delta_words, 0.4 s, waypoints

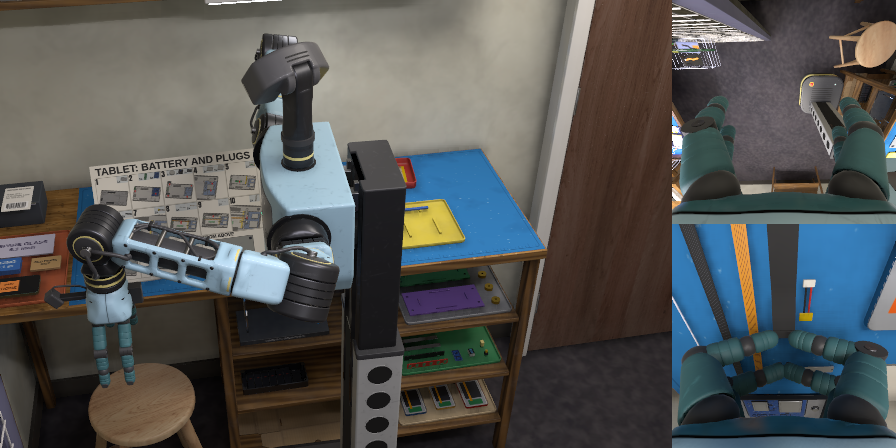R -191 1374 2013, -6 100 -1, 17 0 -99, 8, tips 19 -13 109, 19 12 109, -19 5 107, -19 -6 107. L -335 937 960, 0 100 0, -16 0 99, 112, tips 19 66 131, 19 -66 131, -19 -66 131, -19 66 131. Base. Camera 2227, 0 59 81, 100 -1 0

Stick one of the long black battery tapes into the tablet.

R left 1 up 3 tipaway 0 close 8t500506496i500492494m500495496r500505496 L right 0 B500500500
